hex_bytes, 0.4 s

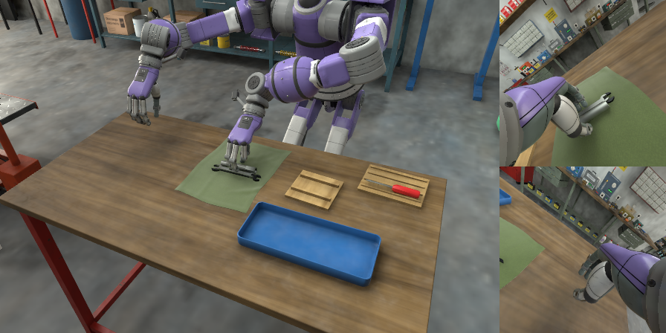R -307 533 965, 0 100 0, -42 0 -91, 30, tips 15 24 124, 21 70 125, 4 69 125, -12 70 122. L -61 645 882, -7 99 -15, 43 17 89, 36, tips 14 -22 124, 24 -72 125, 6 -72 125, -10 -40 66. Base. Camera 1510, -3 60 80, 100 4 0

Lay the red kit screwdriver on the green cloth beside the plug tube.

800800800800800800B0380080080080080080080080080080080080067B7D25F97D97FA80DA19800800800800800800800800800800800800800800800
